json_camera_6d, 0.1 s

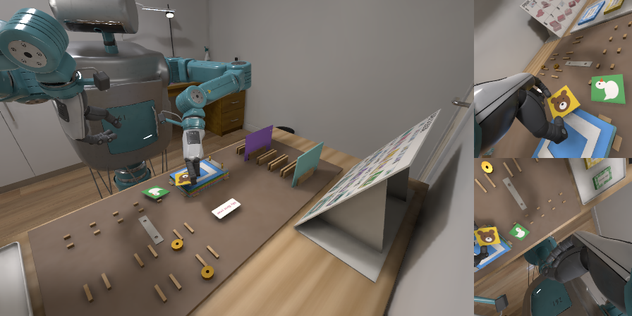R -298 -68 515, 24 6 97, -55 83 9, 12, tips 15 33 125, 21 60 125, 4 61 126. L -130 58 617, -7 87 48, -29 -48 83, 32, tips 16 -15 108, 16 -79 109, 6 -45 63. Base. Camera 1230, 4 -86 -52
{"right": {"position": [-0.298, -0.068, 0.515], "rotation": [0.799, 0.554, -0.235, -0.549, 0.831, 0.089], "gripper": 0.012, "thumb": [0.015, 0.033, 0.125], "index": [0.021, 0.060, 0.125], "middle": [0.004, 0.061, 0.126]}, "left": {"position": [-0.130, 0.058, 0.617], "rotation": [-0.954, 0.080, -0.289, -0.291, -0.480, 0.828], "gripper": 0.032, "thumb": [0.016, -0.015, 0.108], "index": [0.016, -0.079, 0.109], "middle": [0.006, -0.045, 0.063]}, "base": [0.000, 0.000, 0.000]}

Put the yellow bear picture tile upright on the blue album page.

{"right": {"position": [-0.298, -0.068, 0.515], "rotation": [0.799, 0.554, -0.235, -0.550, 0.831, 0.088], "gripper": 0.012, "thumb": [0.015, 0.033, 0.125], "index": [0.021, 0.060, 0.125], "middle": [0.004, 0.060, 0.125]}, "left": {"position": [-0.123, 0.044, 0.640], "rotation": [-0.891, 0.157, -0.427, -0.448, -0.462, 0.765], "gripper": 0.016, "thumb": [0.016, -0.021, 0.107], "index": [0.017, -0.072, 0.108], "middle": [0.006, -0.045, 0.063]}, "base": [0.000, 0.000, 0.000]}
